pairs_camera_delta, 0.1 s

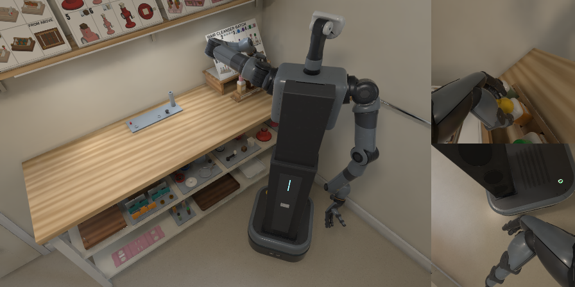R 694 472 1482, 14 94 -30, -36 33 87, 96, tips 17 -13 122, 29 106 123, 6 107 125, -18 107 121. L 300 -506 1729, 8 70 71, -84 43 -33, 42, tips 17 -18 124, 26 -76 125, 6 -76 125, -13 -40 67. Base. Camera 1896, -8 -71 -70

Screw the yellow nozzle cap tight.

R: position x=+0 y=+0 z=+0 thumb thumb_x=+0 thumb_y=+0 thumb_z=+0 | L: position x=+0 y=+2 z=-1 rotation rx=-0.2 ry=-0.1 rz=+0.2 grip=-1 thumb thumb_x=+0 thumb_y=+0 thumb_z=+0 index index_x=+0 index_y=-1 index_z=+0 middle middle_x=+0 middle_y=+0 middle_z=+0 ring ring_x=+0 ring_y=+0 ring_z=+0 | base forward=+0 left=+0 turn_left=+0.0
